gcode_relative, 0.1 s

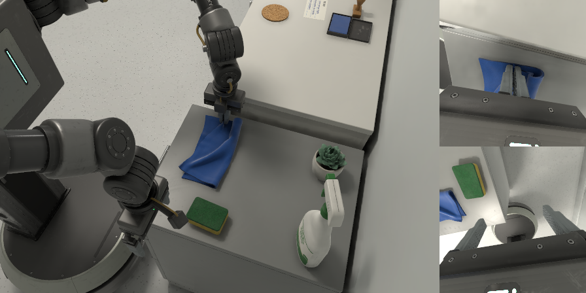R 511 -96 178, 0 0 -100, 0 -100 0, 110. L 519 339 20, 0 0 -100, 100 1 0, 4. Camera 740 -319 886, -19 53 -83, 94 34 0

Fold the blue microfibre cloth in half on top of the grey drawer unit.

T2 G91 G1 X-1.3 Y-2.1 Z5.6 A0.0 B0.0 C0.0 S4.8
